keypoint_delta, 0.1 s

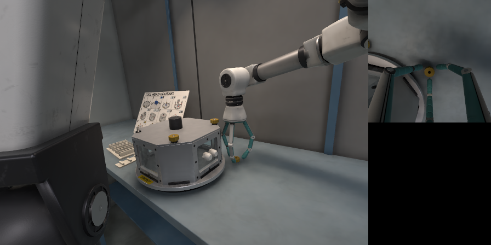R 169 308 596, 0 100 0, 50 0 -87, 43, tips 0 -28 199, 24 14 199, -24 14 199. Base. Camera 328, -3 25 97, 99 10 0

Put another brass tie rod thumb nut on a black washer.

R500504500502501496498501504t500500500m500501500 B500500500
